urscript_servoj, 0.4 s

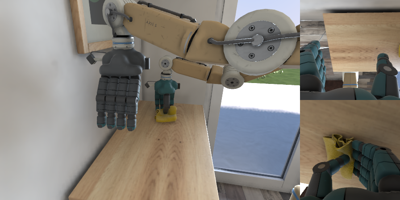R joints 40 33 60 31 -103 72, 608 -438 995, -1 3 -100, 25 -97 -3, 4, tips 0 -14 177, 43 16 183, 14 16 183, -14 16 183, -43 16 183. L joints 84 -2 30 15 -107 115, 681 -7 1196, 0 0 -100, 0 -100 0, 156, tips 0 97 180, 43 -93 183, 14 -93 183, -14 -93 183, -43 -93 183. Torso joints 674. Camera 506 472 1423, 19 -91 -38, -98 -20 0
servoj([0.7005, 0.5729, 1.0513, 0.5415, -1.7957, 1.2522]) # right
rq_move(248) # right
set_thumb([0.000, -0.014, 0.177]) # right
set_index([0.043, 0.016, 0.183]) # right
set_middle([0.014, 0.016, 0.183]) # right
set_ring([-0.014, 0.016, 0.183]) # right
set_little([-0.043, 0.016, 0.183]) # right
servoj([1.4695, -0.0434, 0.5163, 0.2583, -1.8750, 2.0055]) # left
rq_move(0) # left
set_thumb([0.000, 0.097, 0.180]) # left
set_index([0.043, -0.093, 0.183]) # left
set_middle([0.014, -0.093, 0.183]) # left
set_ring([-0.014, -0.093, 0.183]) # left
set_little([-0.043, -0.093, 0.183]) # left
set_torso([0.674])

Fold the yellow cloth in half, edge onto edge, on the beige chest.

servoj([0.6565, 0.5591, 1.3274, 0.5052, -1.9301, 1.3669]) # right
rq_move(255) # right
set_thumb([0.000, -0.001, 0.171]) # right
set_index([0.043, 0.008, 0.180]) # right
set_middle([0.014, 0.008, 0.180]) # right
set_ring([-0.014, 0.008, 0.180]) # right
set_little([-0.043, 0.008, 0.180]) # right
servoj([1.4689, -0.0435, 0.5182, 0.2581, -1.8756, 2.0058]) # left
